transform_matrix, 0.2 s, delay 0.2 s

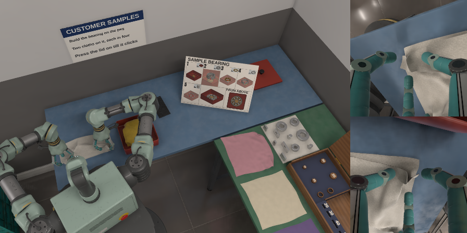R 389 -190 32, -20 6 -98, -79 58 20, 50, tips 0 -34 147, 28 16 147, -28 17 147. L 452 34 32, -20 5 -98, 98 -6 -20, 49, tips 0 33 147, 28 -16 147, -28 -16 147. Base. Camera -461 -34 1560, 43 -32 -84, -59 -81 1
right matrix: -0.577 -0.792 -0.200 0.389 -0.814 0.578 0.059 -0.190 0.069 0.197 -0.978 0.032; gripper: 0.050; thumb: 0.000 -0.034 0.147; index: 0.028 0.016 0.147; middle: -0.028 0.017 0.147
left matrix: 0.074 0.977 -0.200 0.452 0.996 -0.064 0.054 0.034 0.040 -0.203 -0.978 0.032; gripper: 0.049; thumb: 0.000 0.033 0.147; index: 0.028 -0.016 0.147; middle: -0.028 -0.016 0.147
base: 0.000 0.000 0.000

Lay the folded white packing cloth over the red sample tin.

right matrix: -0.577 -0.792 -0.200 0.389 -0.814 0.578 0.058 -0.191 0.069 0.197 -0.978 0.077; gripper: 0.056; thumb: 0.000 -0.036 0.147; index: 0.031 0.018 0.147; middle: -0.031 0.018 0.147
left matrix: 0.074 0.977 -0.201 0.451 0.996 -0.064 0.054 0.034 0.040 -0.204 -0.978 0.077; gripper: 0.057; thumb: 0.000 0.037 0.147; index: 0.031 -0.018 0.147; middle: -0.032 -0.018 0.147
